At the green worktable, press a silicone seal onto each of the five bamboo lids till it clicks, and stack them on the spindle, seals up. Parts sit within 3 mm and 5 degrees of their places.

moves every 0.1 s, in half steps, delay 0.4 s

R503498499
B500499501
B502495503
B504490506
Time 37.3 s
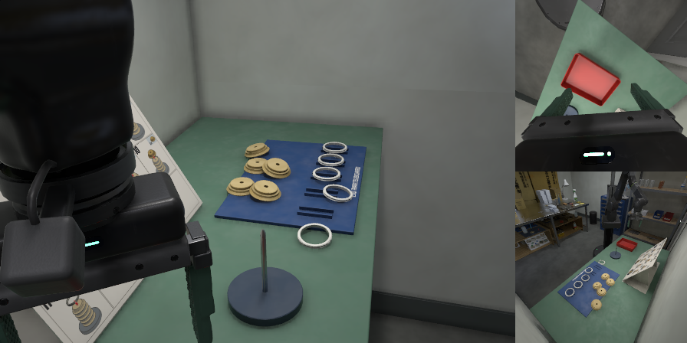C527 R473565303500600500407500463110e519444251

B505485508
B507480511
B509475514
B510471517
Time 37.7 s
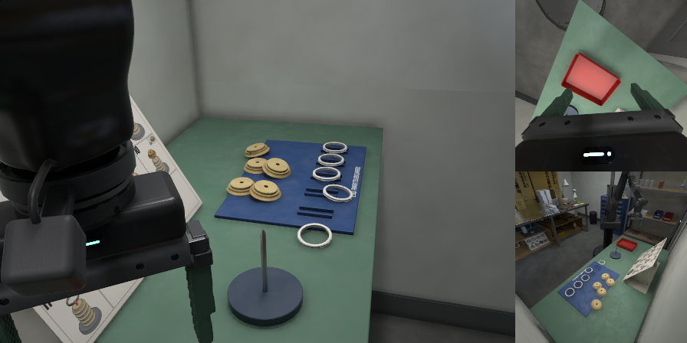C527 R474565303500600500407500462110e520444252

B511467520
B513463522
B515458524
B517454526
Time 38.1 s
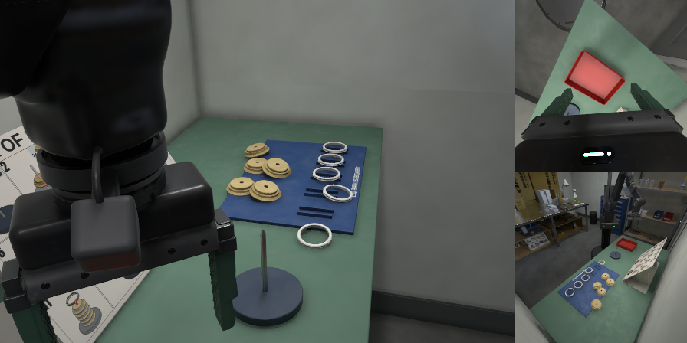C527 R479565307500600500409500458110e527444258

B518451528
B519448530
B521445533
B522442534
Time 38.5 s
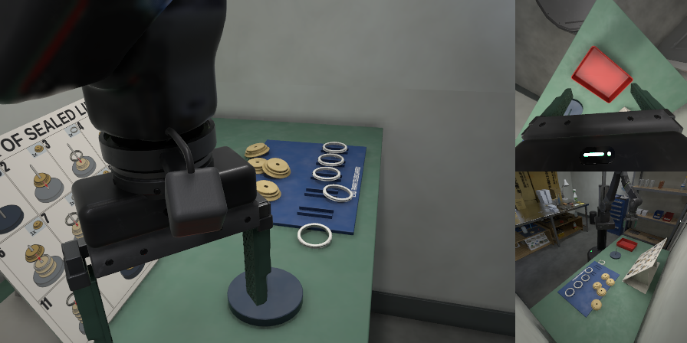C527 R486565313500600500412500452110e538444268

B523440535
B523438536
B524436538
B525434539
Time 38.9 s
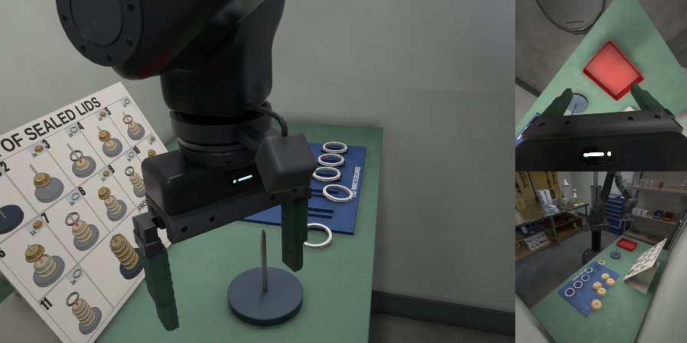C527 R495565323500600500418500443110e551444283

B525433539
R502500501 B525433539
B526432540
B526432540
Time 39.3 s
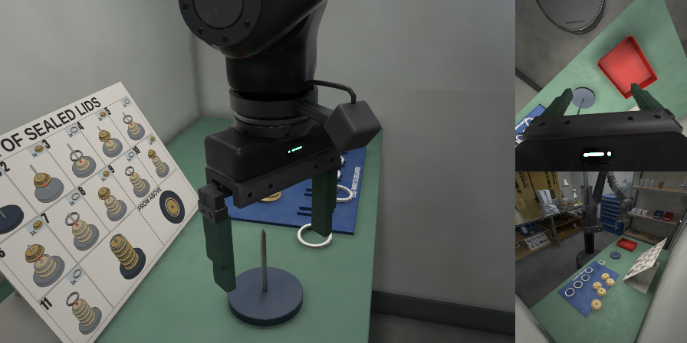C527 R505565335500600500425500434110e564444302

B526432540
B526433540
B525434539
B524435538
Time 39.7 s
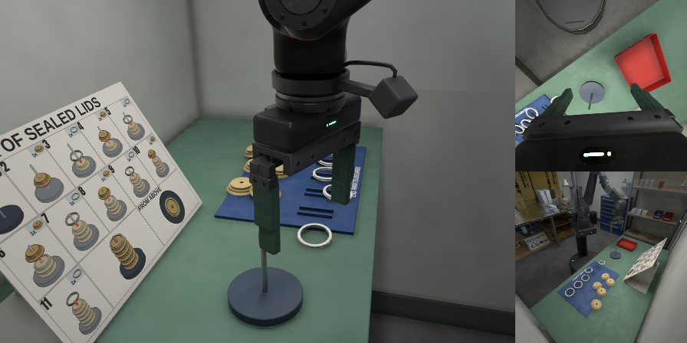C527 R513565349500600500434500425110e576445324

B524436537
B523438536
B522441534
B521444533
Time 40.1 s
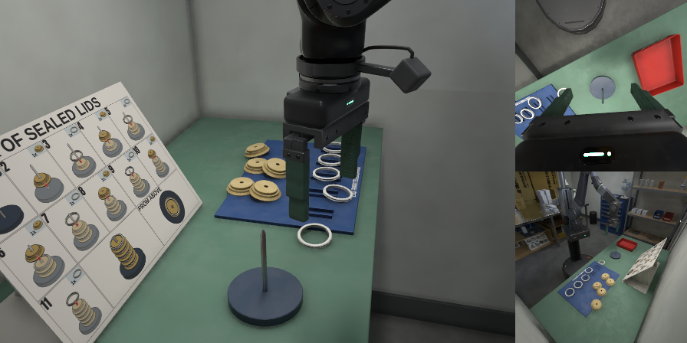C527 R519565364500600500443500418110e585445346

B520446532
B519449530
B517453527
B515457525
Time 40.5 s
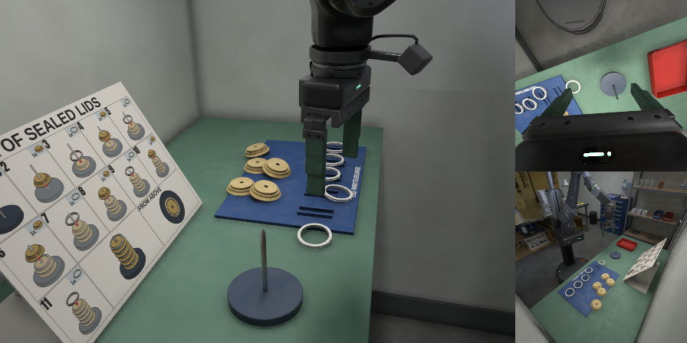C527 R523565378500600500452500412110e591445368

B514461523
B513464521
B512468518
B510473516
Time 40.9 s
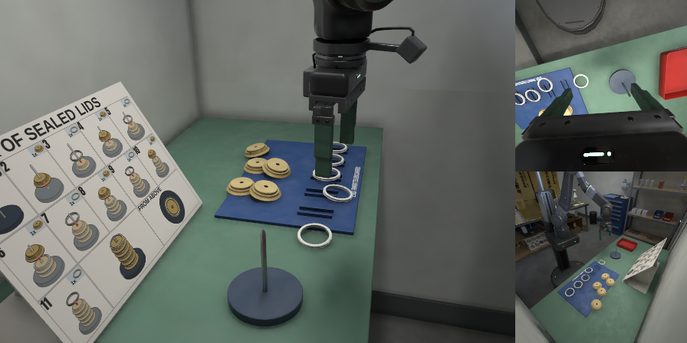C527 R526565389500600500460500408110e594445385

B508478513
B506483510
B504488507
B502492505
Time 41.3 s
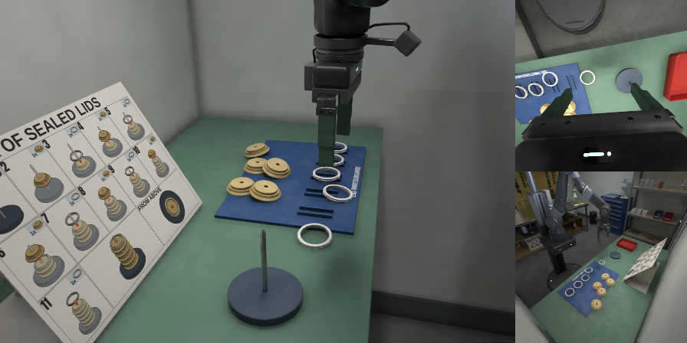C527 R526565397500600500466500406110e595445397

hold
hold
hold
hold
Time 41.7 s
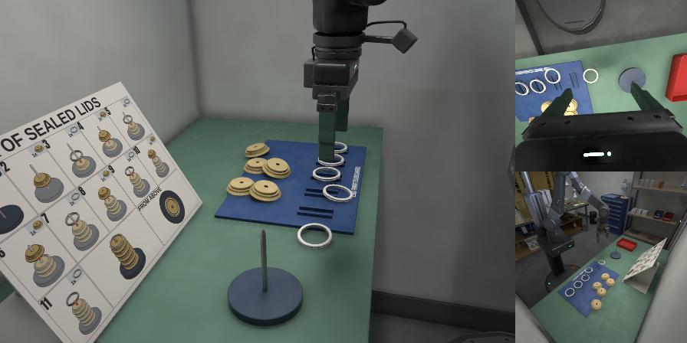C527 R527565400500600500468500405110e595445401

hold
R497502508
R495508516501502503500
R492514524
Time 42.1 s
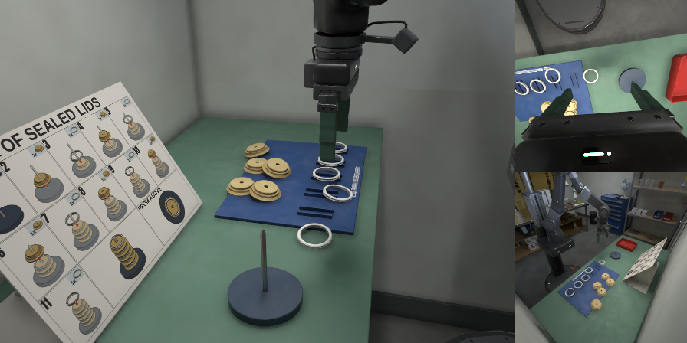C527 R527565400500600500468500405110e595445401

R489520533502504504495
R481528549503506507500
R475536562503506507492
R470540568503508507500
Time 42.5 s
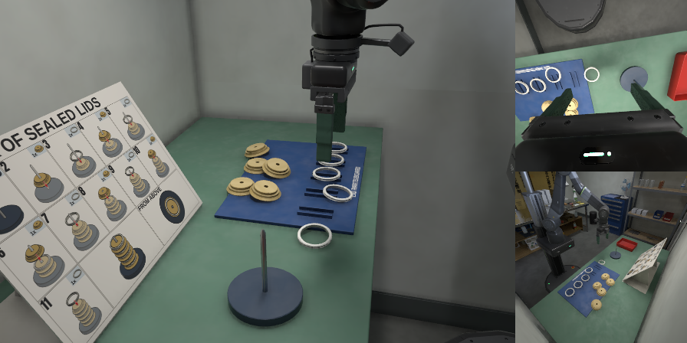C527 R525568404499600501467500406110e593445402

R467540569505508508493
R471540566505508508500
R473540563504508509500
R470540564504508509500
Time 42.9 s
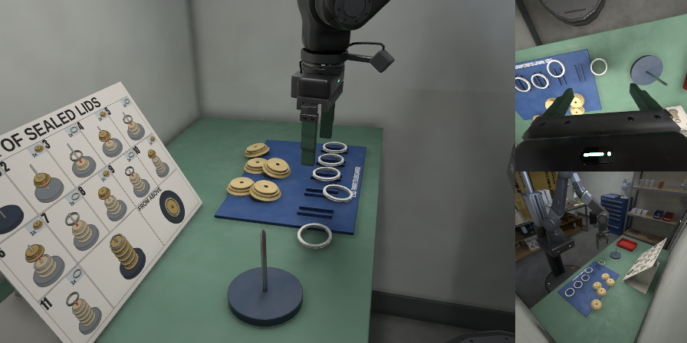C527 R520575416495600502462500407102e585449406

R471540566505506508496
R471538569505506508500
R472534568505508508500
R478530559505508508500
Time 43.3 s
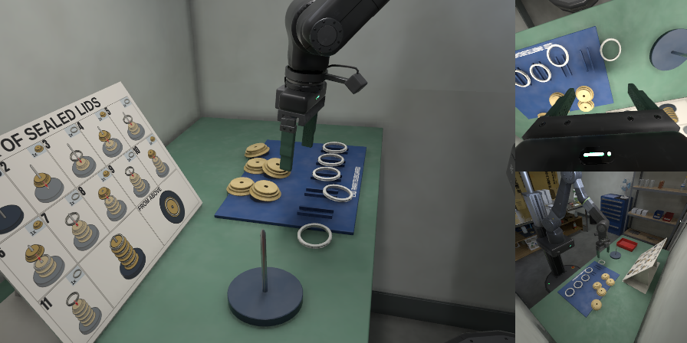C527 R513585430490599506457501410099e576455412

R481528549503506507500
R486522538501504506500
R490516527502502504500
R492508516
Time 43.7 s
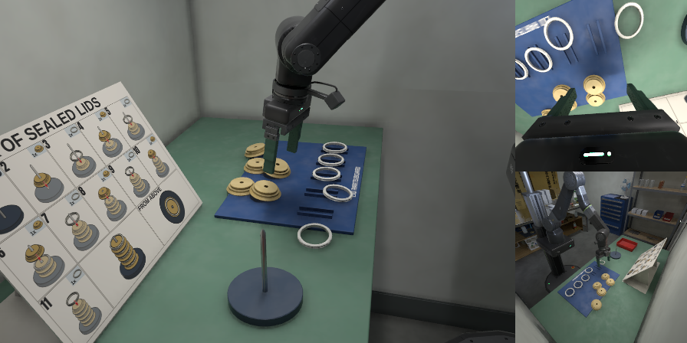C527 R506593445485598509452501412095e568462419

R495504511502502501500
R497502508
R501500503
hold
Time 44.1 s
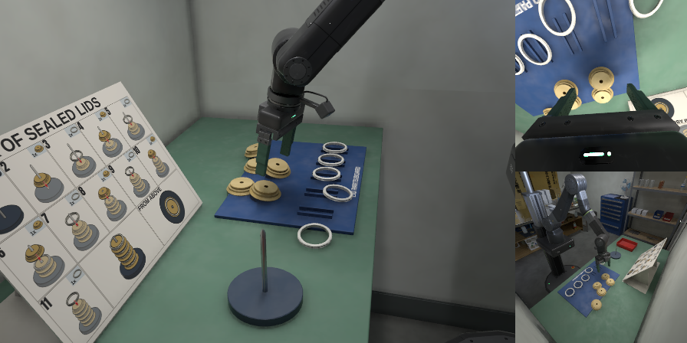C527 R503597451483598511450501413095e565466423

hold
hold
hold
R503498499
hold
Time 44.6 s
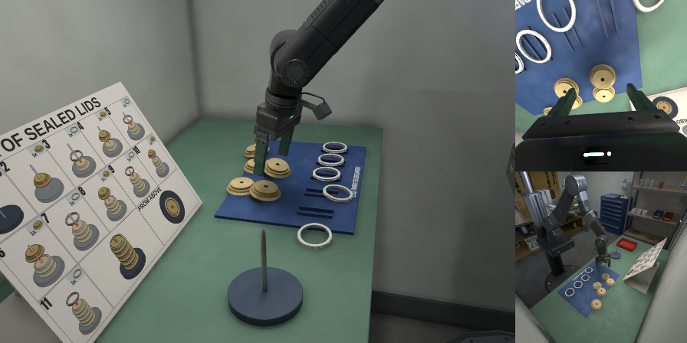C527 R503597452483598511449501414095e564467423

hold
R502504501
R502510501499500502496
R499518502
R496524502500500500492
R492536502498498499500
R490546501498498499497
R491546504
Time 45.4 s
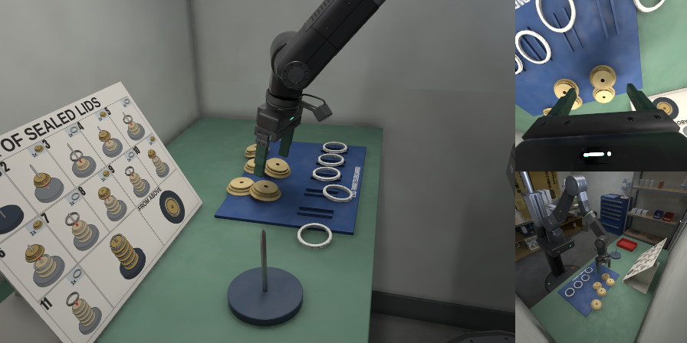C527 R503599452482598511449500414095e563468424

R493538503
R496528502499498502500
R497518501
R500512500
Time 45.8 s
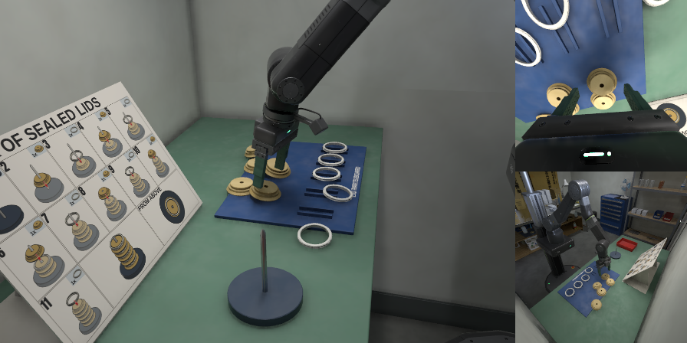C527 R501608453483598510450500413084e557475425

R501508498
R501504498
hold
hold
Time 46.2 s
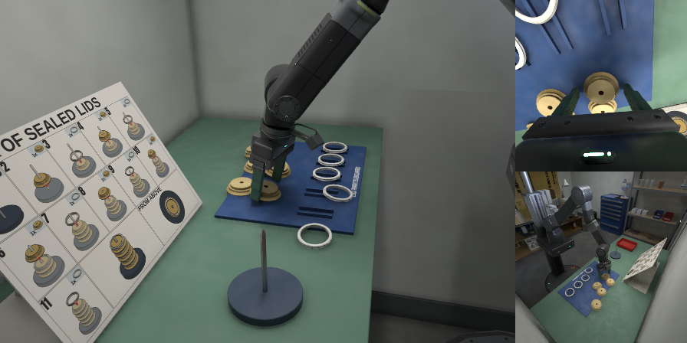C527 R500614453482598510451500413084e554479426

R502502501
R502506501498500499496
R500504500
R500500500500500500500
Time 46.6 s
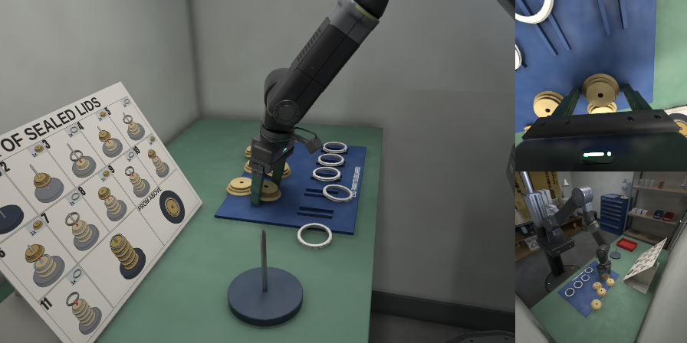C527 R499615453482598510451500413084e554479425

hold
hold
R503498499500500500496
hold
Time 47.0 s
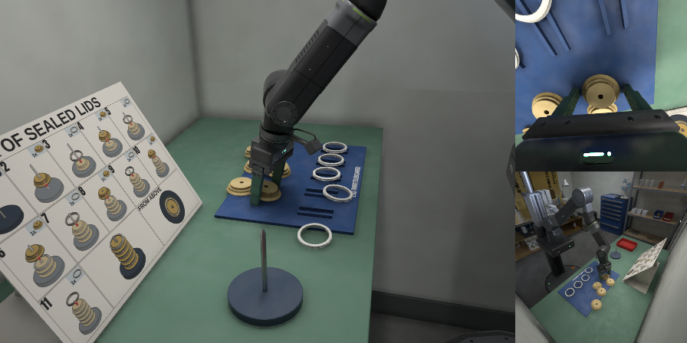C527 R499616453483598509451499413084e553480426

R502500501500500500496
hold
R502498501500500500496
hold
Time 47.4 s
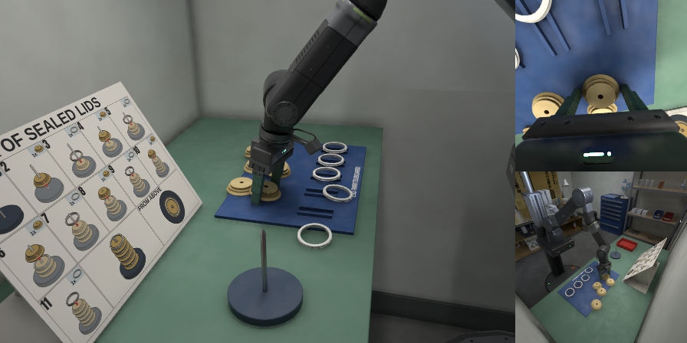C527 R499616453483598509451499413072e553480426

R501498498500500500496
hold
R503498499500500500496
R502498501
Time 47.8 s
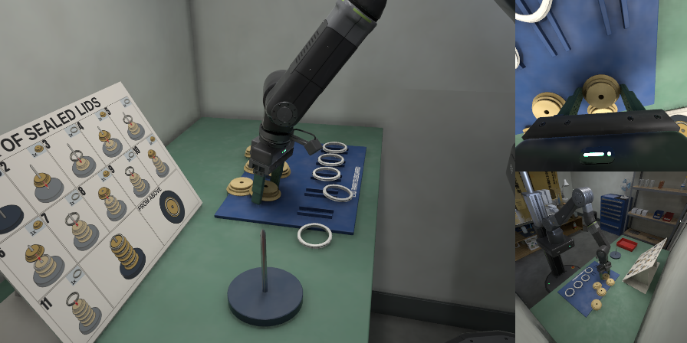C527 R499616453483598509451500413070e553480426

hold
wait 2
R503496499
R503492499
R506488499498500499500
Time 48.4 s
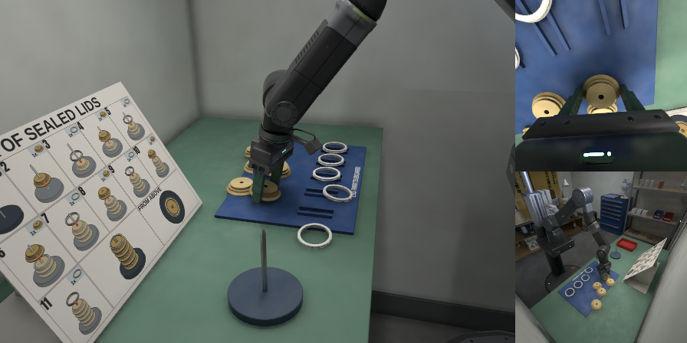C527 R499616453483598509451500413069e553480426

R509486494497498493500
R514488485495496490500
R517492476492494486500
R520498475492494483500
R520504479492496483500
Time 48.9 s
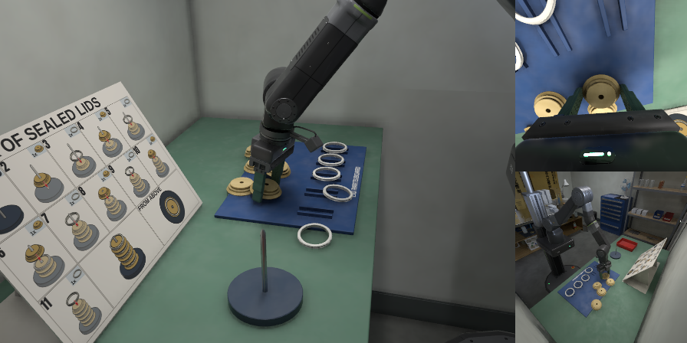C527 R500614453485599508451500413069e554479426

R513508487493498489500
R508510495497498493500
R503508499
R500506500498500499500
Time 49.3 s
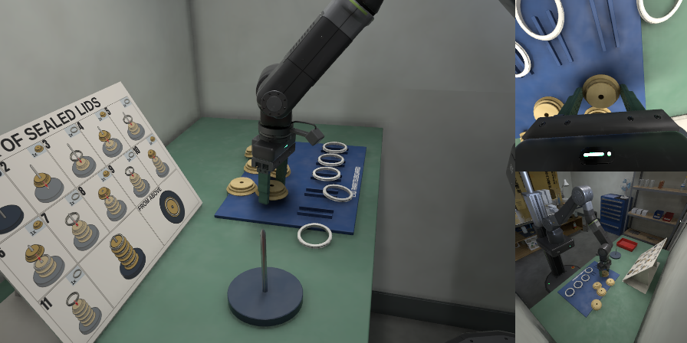C527 R504614448497600502455500411069e554479424

hold
hold
hold
hold
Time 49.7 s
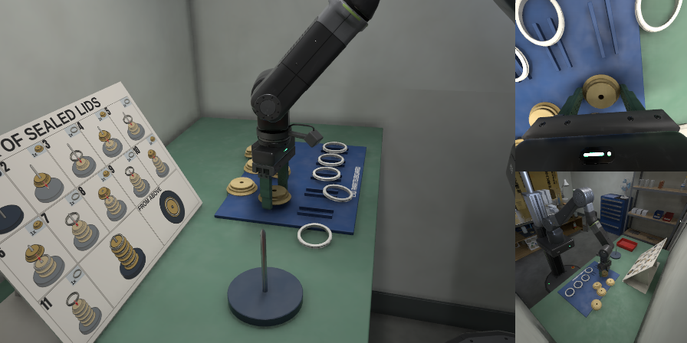C527 R504616447500600500456500410069e552481425

R503500499
R504502500
R503504499
hold
R500502500
hold
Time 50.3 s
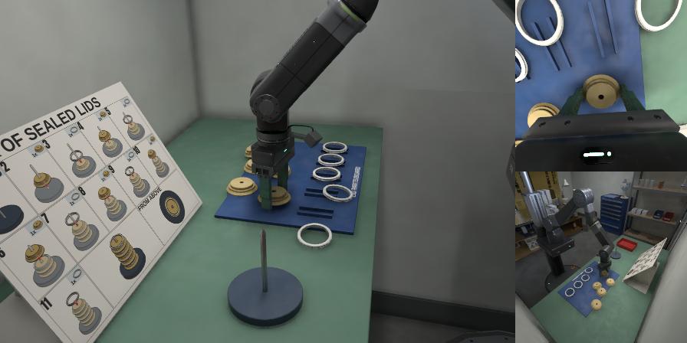C527 R505617447500600500455500410069e552482425

R502498501
hold
hold
hold
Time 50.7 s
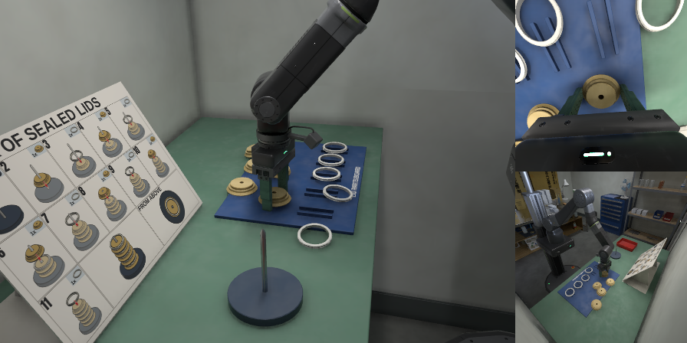C527 R505617447500600500455500410069e552482425

hold
hold
R503498499500500500514
R503498499500500500511
hold
hold
R500500500
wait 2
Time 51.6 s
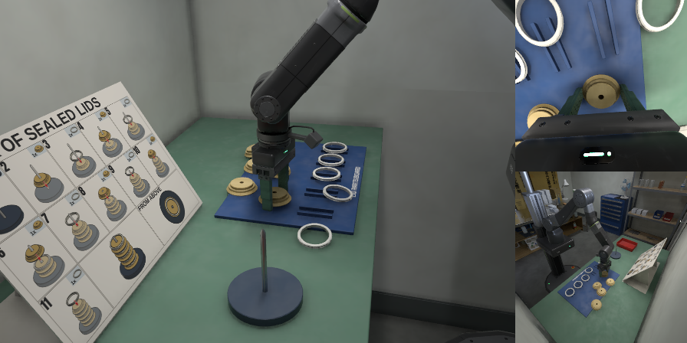C527 R505617447500600500456500410069e552482425

hold
R500494500
R501488498
R503480499
R503472502
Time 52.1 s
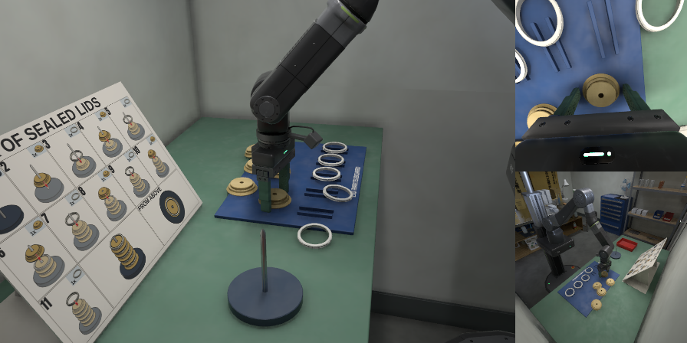C527 R505617447500600500455500411080e552482425

R506460506500502500500
R513454510500504500500
R527466524500510500500
R542484538500514500497
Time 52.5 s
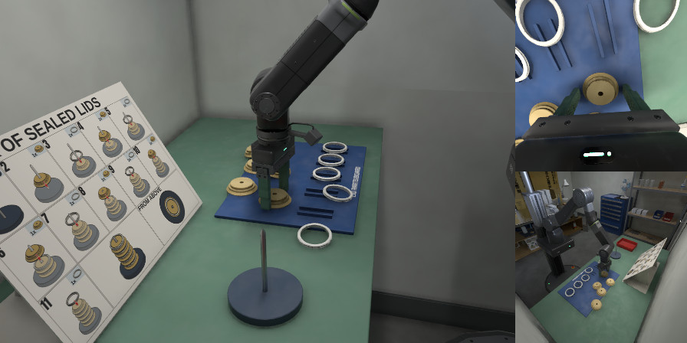C527 R505613447500600500455500410080e554479425

R553498540500514500500
R557502540500514500500
R556502542502516501500
R555498544500516500500
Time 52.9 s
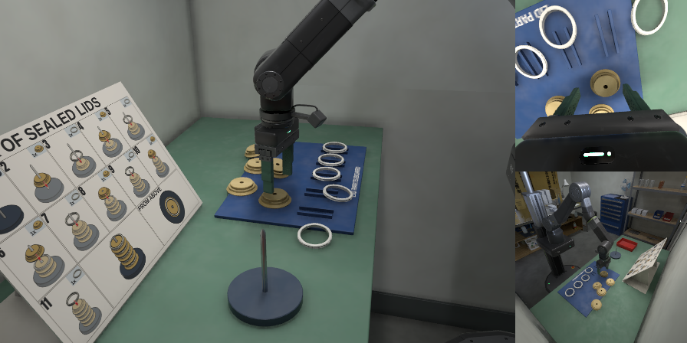C527 R509606451500600500451500413080e559473428

R554496545500514500500
R553500544500514500500
R552506542500512500500
R548514537501508498500
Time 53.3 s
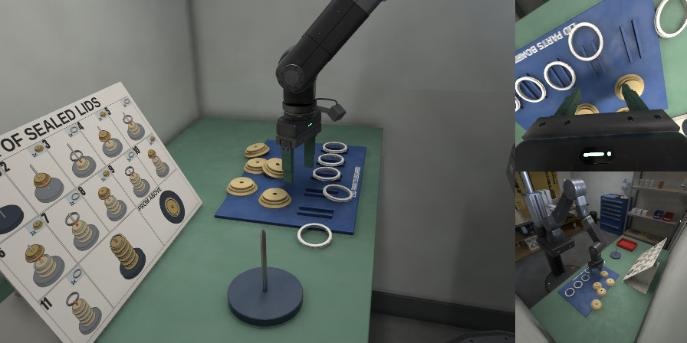C527 R521607460499600500441499419077e564469434

R531524522
R515532507
R504528500
R503518499
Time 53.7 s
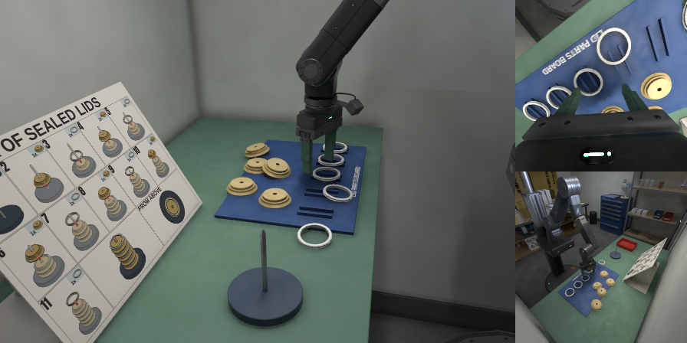C527 R534608471500600499433499426077e567468441

R503510499
R503506499
R500502500
R500500500
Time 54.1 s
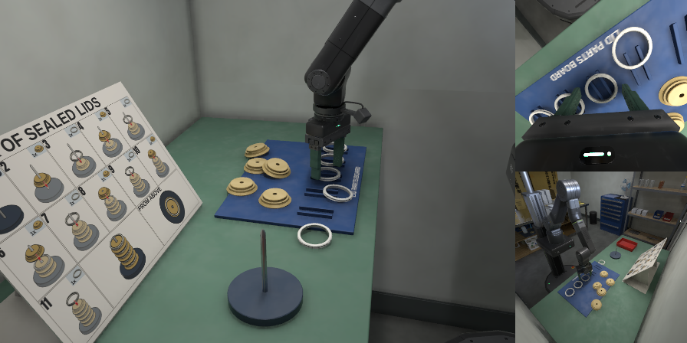C527 R535614472500600500433500426077e564472443

hold
hold
R500500500499500502460
R498500499499500502460
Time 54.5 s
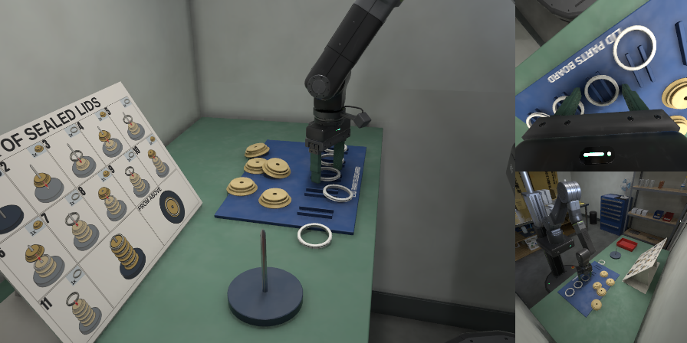C527 R535615472500600500433500426077e564473444

R500500500502500501460
R501498498
R501498498500500500490
R501498498500500500490
R501498498500500500490
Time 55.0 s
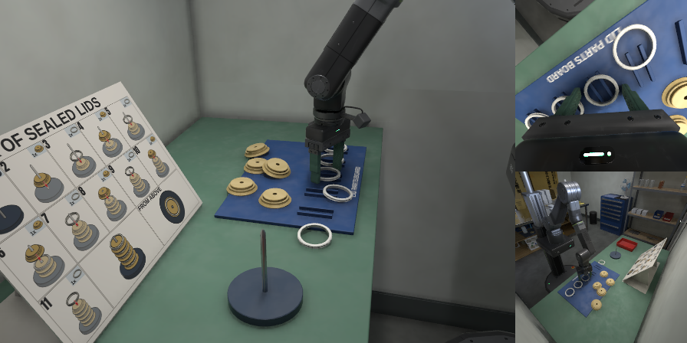C527 R535615472499600499433499426067e563473444

hold
hold
R502494501
R503488499
R503480499
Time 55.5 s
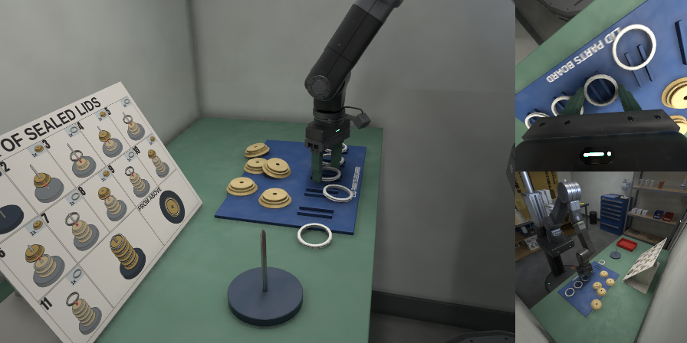C527 R535615472500600500433500426062e563473444

R501474498
R489466491500498500500
R477460481500494500500
R462472470500488500500
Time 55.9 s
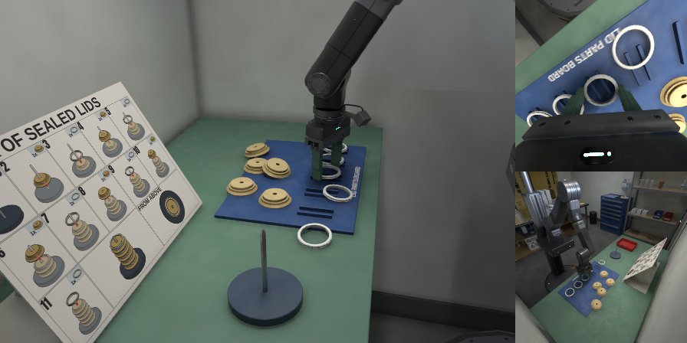C527 R535612472500600500433500426062e565471443

R449488461500484500500
R444498454500482500500
R443496451500482500500
R445496452500482500500
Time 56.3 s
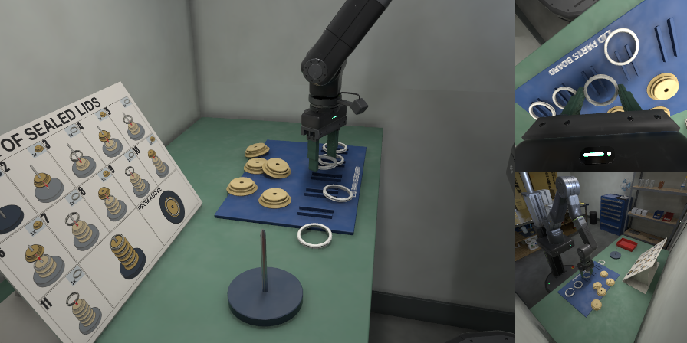C527 R530606468499600500436500423062e567467439

R446500455500482500500
R446502455499486502500
R447504456499488502500
R459514468
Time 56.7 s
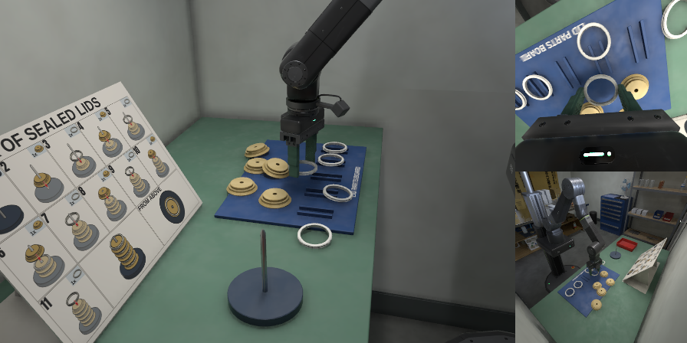C527 R517605458500600500448500415062e562470431

R472522480
R488522493
R498516499
R502510501
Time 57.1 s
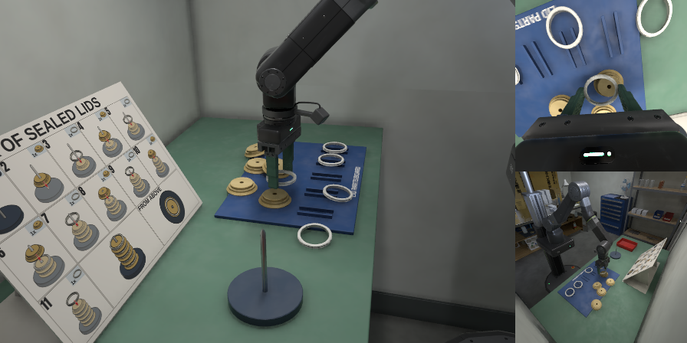C527 R506607449500600500455500410062e557475425

R502506501
R502504501
hold
hold
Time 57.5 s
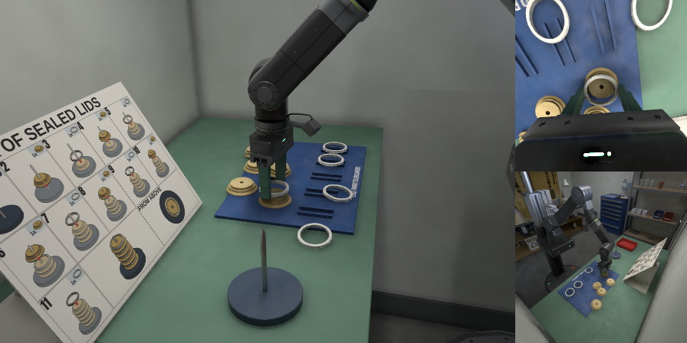C527 R504612448500600500455500411062e554478425

hold
R503498499
R505500496
R505502496
R505504496
R506504499
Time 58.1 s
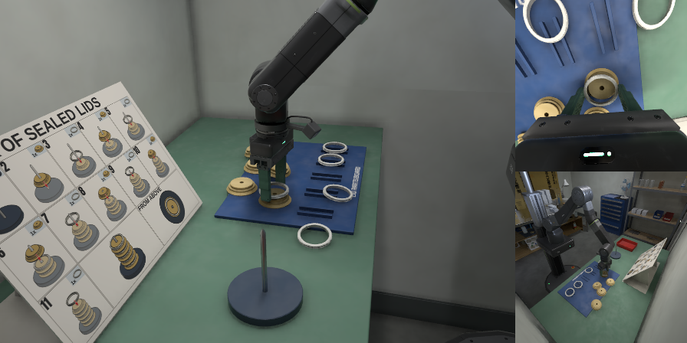C527 R504612448500600500455500411062e554479425

R503502499
R503502499
R501502498
R501502498
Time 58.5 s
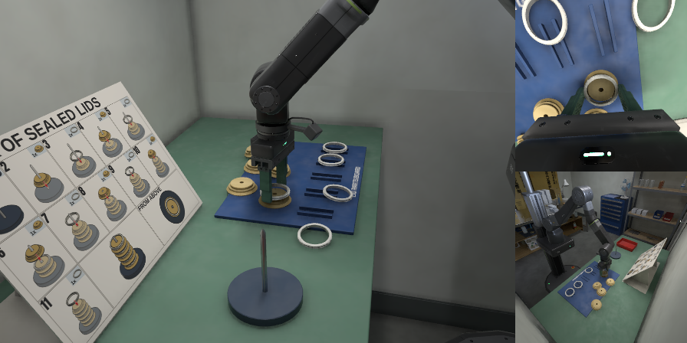C527 R504613447500600500455500411062e554479425

R500504500
hold
R503504499
R504504498
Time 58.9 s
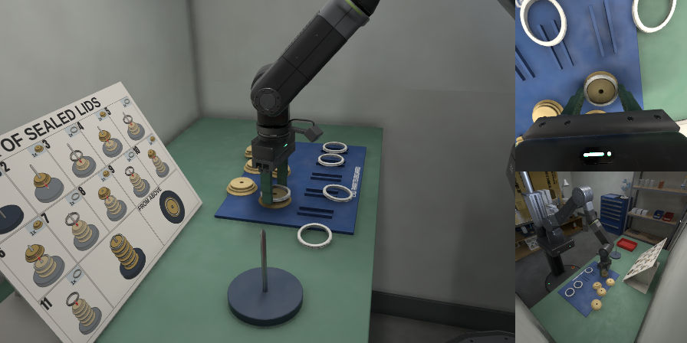C527 R504614447500600500455500411062e554479425

R503502499
R502502501
R502504501
R502504501
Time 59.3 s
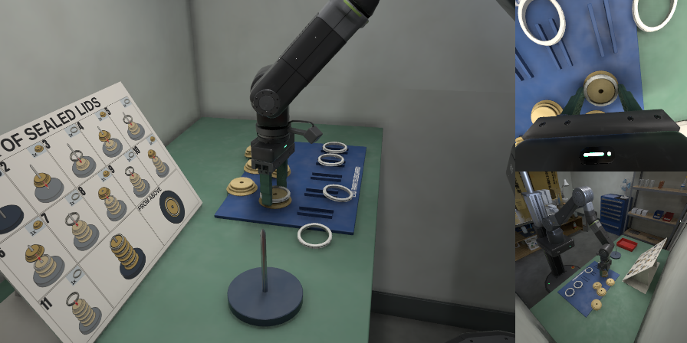C527 R504614447500600500455500411062e553480425

R503506502
R502498501
hold
hold
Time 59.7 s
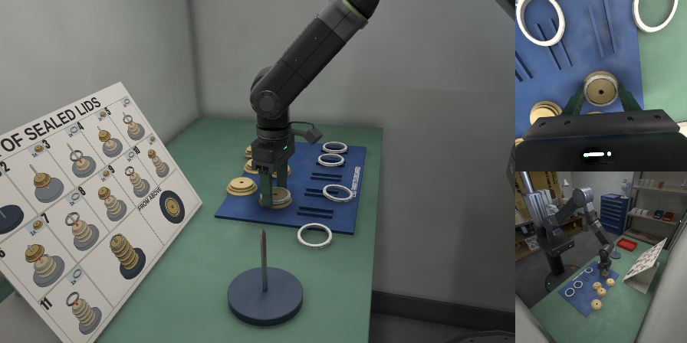C527 R504615447500600499455499411062e553480425

hold
hold
hold
R503494499
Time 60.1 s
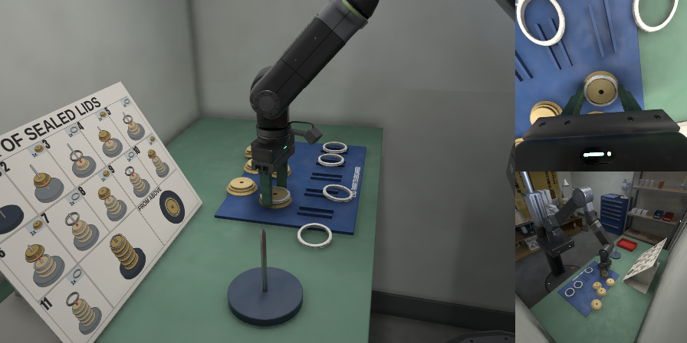C527 R504615447500600500455500411062e553480425

R503490499
R504482500
R504478500
R503478502
R501482503
R500488500
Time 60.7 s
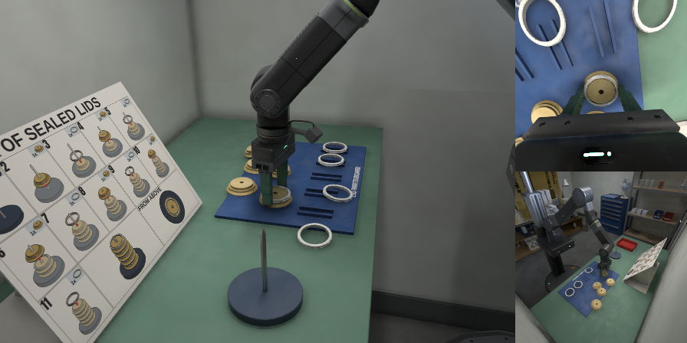C527 R505613447500600500455500411062e554479424

R501492498
R501494498
hold
hold
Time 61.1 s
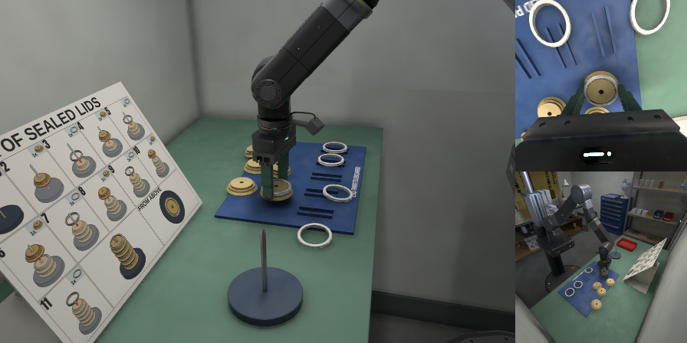C527 R505609447500600500455500411062e556476424

R502498501
hold
R502494497
R501488494
